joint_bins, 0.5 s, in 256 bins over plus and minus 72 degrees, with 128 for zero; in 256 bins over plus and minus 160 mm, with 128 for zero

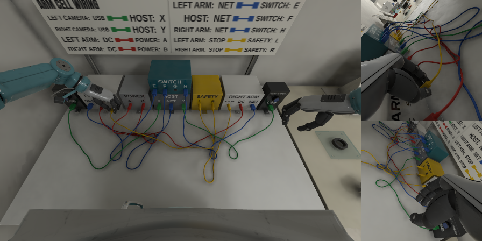R joints 57 96 -61 121 107 -47 -32, 372 -358 172, 0 0 -100, 65 76 0, 28, tips 15 25 124, 24 68 125, 6 69 125. L joints 82 45 -100 56 134 -65 -97, 531 309 49, 5 -1 -100, 1 100 -1, 7, tips 16 -36 124, 24 -57 126, 7 -58 125. Torso joints 353. Base. Head 0 55. Camera 124 0 548, 57 0 -82, 0 -100 0

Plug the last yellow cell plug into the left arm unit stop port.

128 128 128 128 128 128 128 75 128 128 128 128 128 128 128 128 128 127 122 130 116 129 123 123 0 128 125 126 128 130 128 128 130 127 128 128 128 128 128 128
